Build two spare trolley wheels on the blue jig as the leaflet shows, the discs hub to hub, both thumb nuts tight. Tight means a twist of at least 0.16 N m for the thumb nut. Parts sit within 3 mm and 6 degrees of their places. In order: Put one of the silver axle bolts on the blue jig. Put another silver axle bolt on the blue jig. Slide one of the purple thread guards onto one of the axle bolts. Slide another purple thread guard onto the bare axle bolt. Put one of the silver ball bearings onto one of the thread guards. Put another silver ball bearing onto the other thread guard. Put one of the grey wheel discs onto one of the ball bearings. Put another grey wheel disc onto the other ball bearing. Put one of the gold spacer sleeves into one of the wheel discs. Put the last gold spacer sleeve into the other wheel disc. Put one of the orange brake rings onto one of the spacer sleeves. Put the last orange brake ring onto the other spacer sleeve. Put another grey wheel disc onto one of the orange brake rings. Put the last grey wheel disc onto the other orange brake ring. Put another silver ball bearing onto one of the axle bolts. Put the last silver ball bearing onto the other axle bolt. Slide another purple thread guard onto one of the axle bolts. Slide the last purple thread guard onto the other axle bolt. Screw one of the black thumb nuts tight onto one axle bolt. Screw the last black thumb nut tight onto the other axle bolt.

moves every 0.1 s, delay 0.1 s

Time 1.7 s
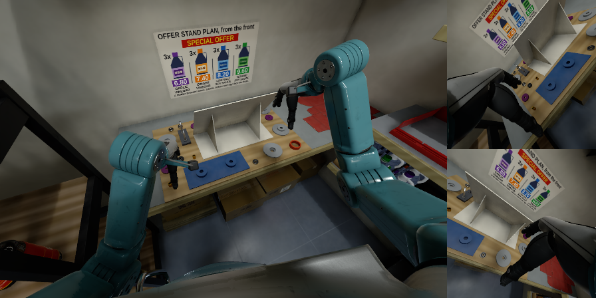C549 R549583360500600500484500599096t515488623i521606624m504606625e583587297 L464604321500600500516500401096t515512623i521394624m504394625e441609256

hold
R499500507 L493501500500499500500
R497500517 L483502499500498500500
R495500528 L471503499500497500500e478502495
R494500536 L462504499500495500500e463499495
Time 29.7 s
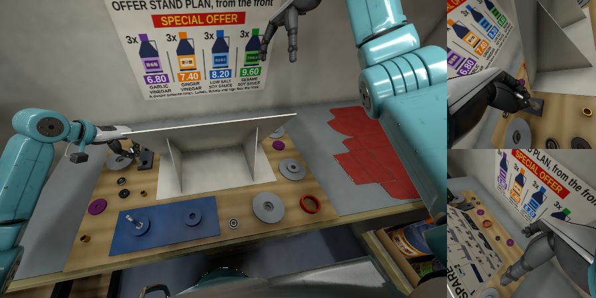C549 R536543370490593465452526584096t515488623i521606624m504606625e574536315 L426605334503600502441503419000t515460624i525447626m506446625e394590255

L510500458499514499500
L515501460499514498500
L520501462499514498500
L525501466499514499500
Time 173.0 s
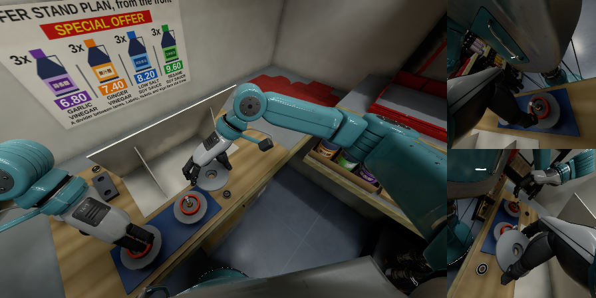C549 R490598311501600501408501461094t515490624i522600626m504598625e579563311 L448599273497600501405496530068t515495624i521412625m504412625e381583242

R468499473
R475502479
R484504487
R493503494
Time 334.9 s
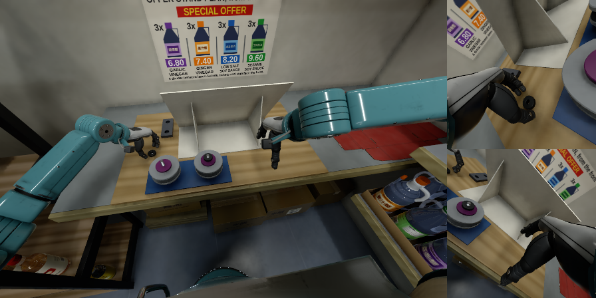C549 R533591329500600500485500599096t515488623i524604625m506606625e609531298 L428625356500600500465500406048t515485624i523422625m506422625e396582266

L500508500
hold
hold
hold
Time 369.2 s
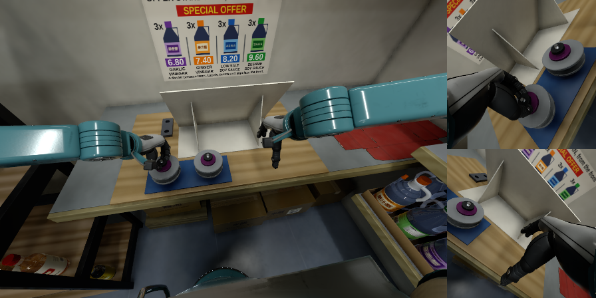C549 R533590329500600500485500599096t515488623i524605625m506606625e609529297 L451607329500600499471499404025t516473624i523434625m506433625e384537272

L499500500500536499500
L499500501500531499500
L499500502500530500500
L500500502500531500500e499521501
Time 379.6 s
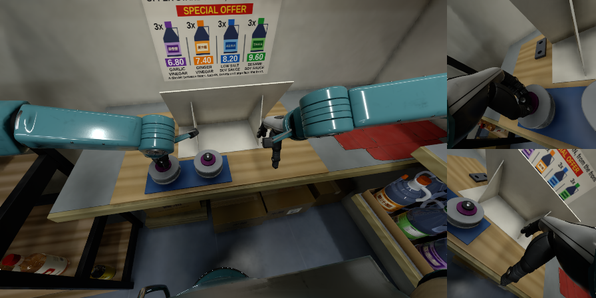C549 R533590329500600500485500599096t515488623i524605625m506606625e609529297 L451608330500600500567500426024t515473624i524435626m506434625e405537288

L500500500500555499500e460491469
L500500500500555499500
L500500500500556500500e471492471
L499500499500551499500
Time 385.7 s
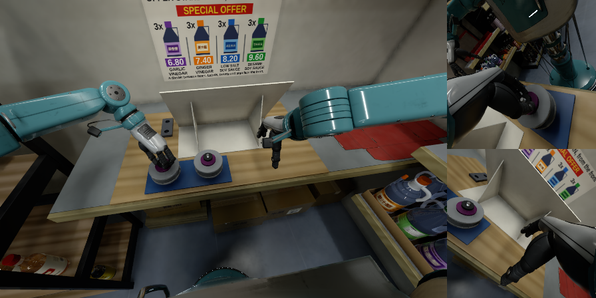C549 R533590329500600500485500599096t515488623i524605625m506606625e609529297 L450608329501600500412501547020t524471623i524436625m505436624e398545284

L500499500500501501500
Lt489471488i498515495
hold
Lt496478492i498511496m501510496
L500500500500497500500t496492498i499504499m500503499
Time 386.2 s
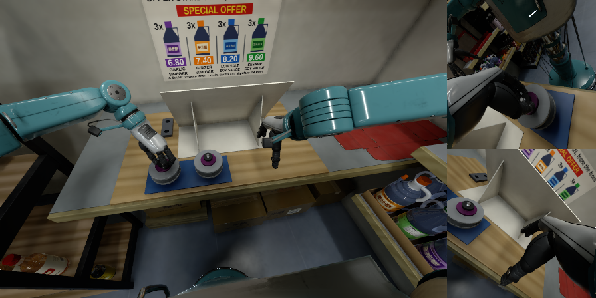C549 R533590329500600500485500599096t515488623i524605625m506606625e609529297 L451608329500600500412500547020t523471624i524436625m505436624e398545284

L500500500500493500500t500501500i500499500m500499500
L500499500500492500500t500501500i500499500m500499500
L500500500500492500500t500501500i500498500m500498500
L500500500500494500500t500502500i500498500m500498500e496496498
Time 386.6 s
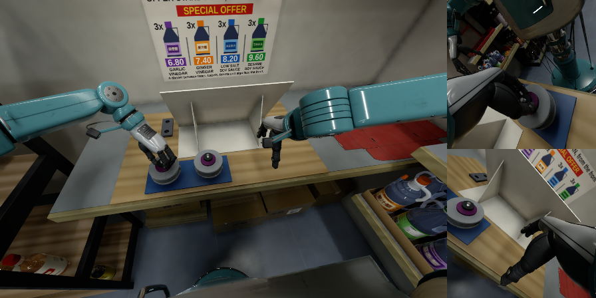C549 R533590329500600500485500599096t515488623i524605625m506606625e609529297 L451608329500600500408500540024t524473624i524434625m505434625e396545283

L500500500500495500500t498506500i500494500m500494500
L500500500500486500500t494507500i500494500m501493500
L500500500500474500500t491498500i500503500m502502500
L499500500500468500500i500505500m501504500
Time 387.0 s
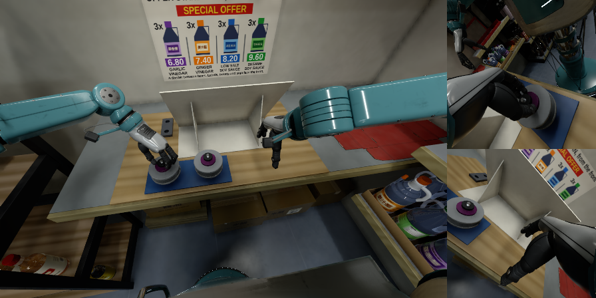C549 R533590329500600500485500599096t515488623i524605625m506606625e609529297 L451607329500600500404500527034t522478624i524429625m505429625e393544280

L500500500500470499500e482490483
L500500500500481499500t499496500i499505500m500504500
Lt501495499i499503499m500502499
L500500500500498500500t503482495i498508497m500507497
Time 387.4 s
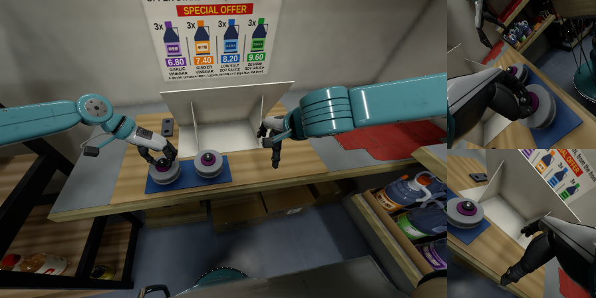C549 R533590329500600500485500599096t515488623i524605625m506606625e609529297 L451608330501600500401501488027t514475624i524434625m506432625e386541274

L500500500500500500500t504471490i498513496m499512495
L500499500500503500500t504469488i498515495m499514495
L501499500500508500500i498516495m500515495
L500499500500516500500t504470488i497517494m500515494
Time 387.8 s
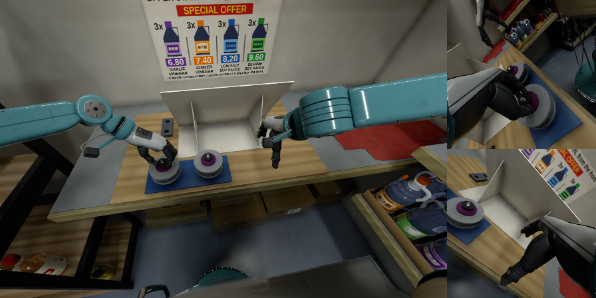C549 R533590329500600500485500599096t515488623i524605625m506606625e609529297 L451608329501600500401501488023t515472623i524434625m505434624e386541274

L500500500500523500500
L500500500500526500500t501470488
L501500499500526500500
L500500499500526500500t496470488m500512495e520501516
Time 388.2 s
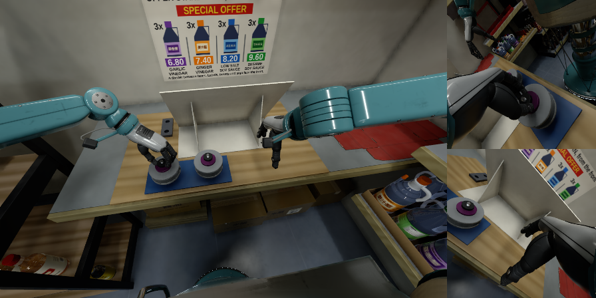C549 R533590329500600500485500599096t515488623i524605625m506606625e609529297 L451608330501600500402501517023t521472624i523434625m505436624e391544279

L500499499500525500500
L500499499500516500500t492470488i499518494
hold
Lt490471488i499516495
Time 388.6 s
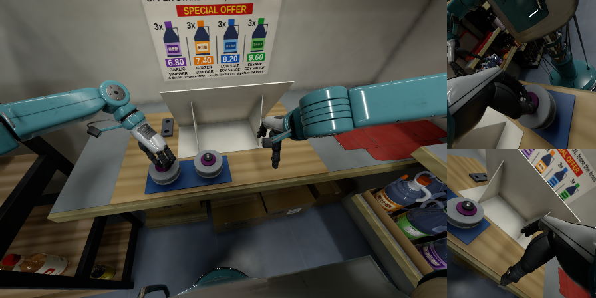C549 R533590329500600500485500599096t515488623i524605625m506606625e609529297 L451608329501600499412501547021t524471623i523435625m505436624e398545284

L500500500501501501500
Lt489471488
L500499500500501500500
Lt488471488
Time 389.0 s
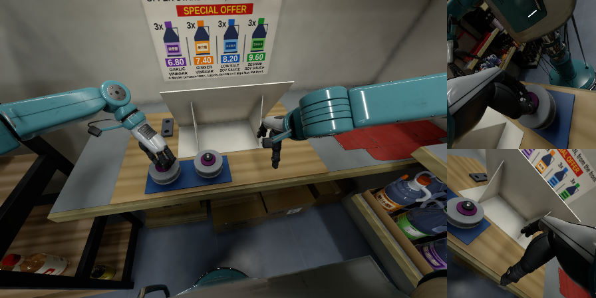C549 R533590329500600500485500599096t515488623i524605625m506606625e609529297 L451608329500600500412500548021t523471624i524436625m504436624e398545284

hold
L501500500500500500500t492476491i498512496m501510496
L501500501500494500500t495491498i499504499m501504499
L501500501500488500500t501500500i500499500m500499500
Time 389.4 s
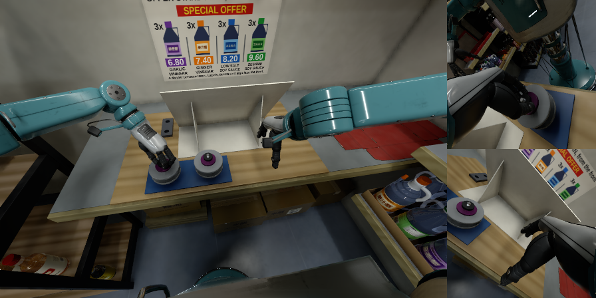C549 R533590329500600500485500599096t515488623i524605625m506606625e609529297 L451608329501600500412501547021t522471624i524436625m504436624e398545284

L500500500500490500500t500501500i500499500
L500500500t500501500i500498500m500498500
L500499500t500501500i500498500m500498500
L500498500t499505500i500495500m500495500
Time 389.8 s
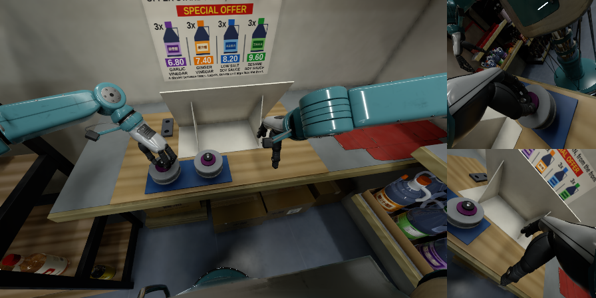C549 R533590329500600500485500599096t515488623i524605625m506606625e609529297 L451608329501600500407501536025t523474624i525434625m504434624e395545282

L500495500t495510500i500491500m501491500
L500492500t493509500
L500485500t494505500i499495500
L499480500
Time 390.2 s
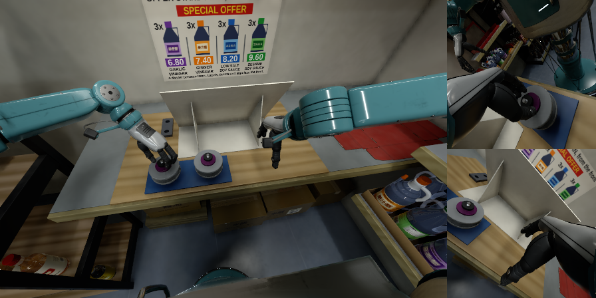C549 R533590329500600500485500599096t515488623i524605625m506606625e609529297 L451606329501600500407501536041t519482624i524426625m505426625e395544282

L499477500t498499500e499485500
L500478500m501500500
L500485500
hold
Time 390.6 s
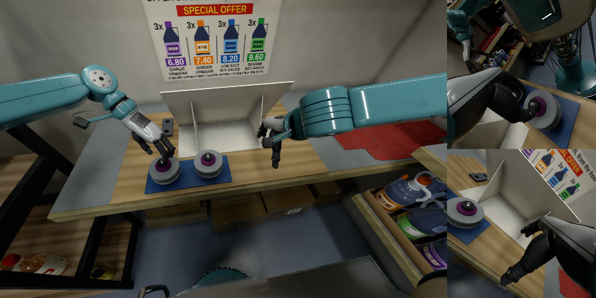C549 R533590329500600500485500599096t515488623i524605625m506606625e609529297 L450596330501600500407501536044t516483624i524424625m506424625e394539281

L500499500
hold
hold
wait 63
L492491499t500503500i500497500m500497500
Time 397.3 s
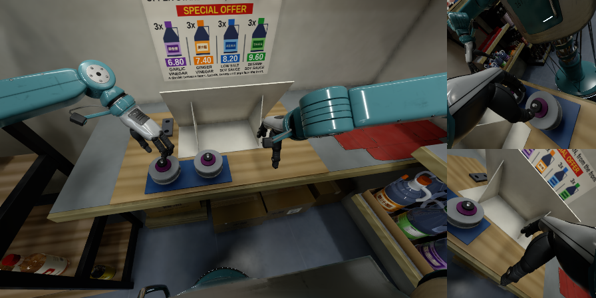C549 R533590329500600500485500599096t515488623i524605625m506606625e609529297 L451595329501600500407501536043t515482624i524424625m506424625e394538281

L482480498
L470473497t500509500i500492500m500491500
L462471496t500503500i500497500m500497500
L458471495t500507500i500494500m500494500e485487484
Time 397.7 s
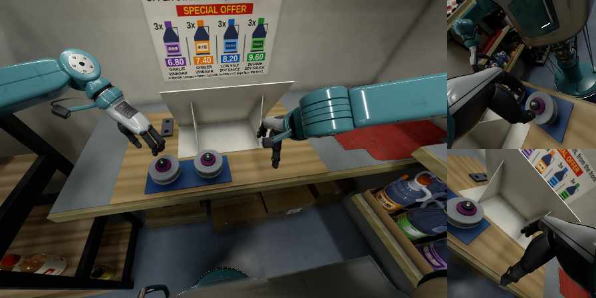C549 R533590329500600500485500599096t515488623i524605625m506606625e609529297 L443588329501600500407501536051t515486624i524421625m507420625e391535278

L457474495t500502500i500498500m500499500e487486484
L462480496t500507500i500493500m500493500e490492487
L470486497t500511500i500489500m500489500e494496493
L483493498t500516500i500484500m500484500
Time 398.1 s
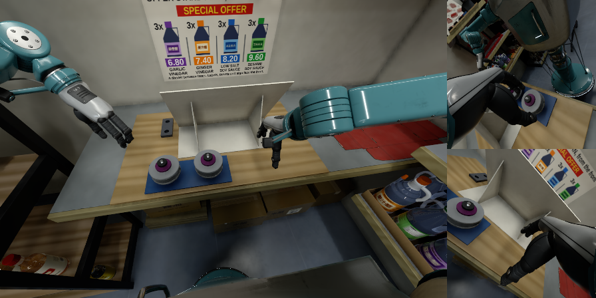C549 R533590329500600500485500599096t515488623i524605625m506606625e609529297 L426577327501600500407501536061t515491624i524415625m507415625e385531272

Lt500517499i500486500m500483501
L500500500500500501500m500488500
Li500495499
Li500497499
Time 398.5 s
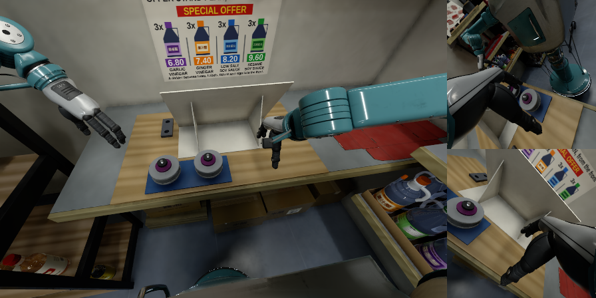C549 R533590329500600500485500599096t515488623i524605625m506606625e609529297 L422576326501600500407501536096t515510624i524397625m507396626e384531271

hold
Lt500501500
hold
hold
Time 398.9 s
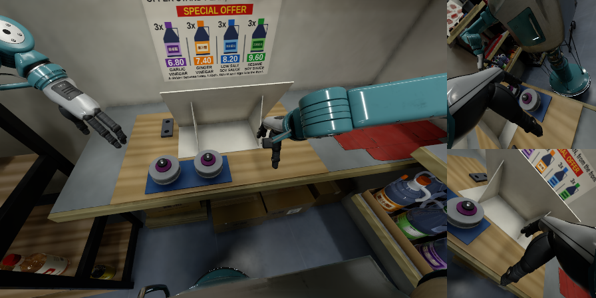C549 R533590329500600500485500599096t515488623i524605625m506606625e609529297 L422575326500600500407500536096t515512623i524394624m507394625e384531271

hold
hold
hold
hold
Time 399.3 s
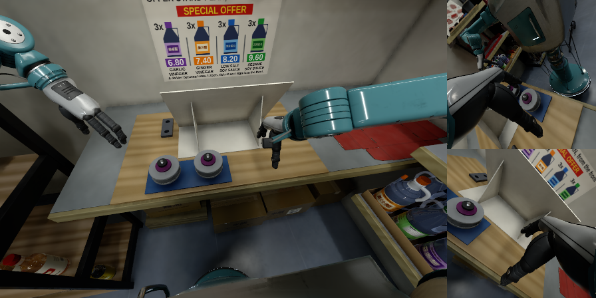C549 R533590329500600500485500599096t515488623i524605625m506606625e609529297 L422575326500600500407500536096t515512623i524394624m507394625e384531271

done
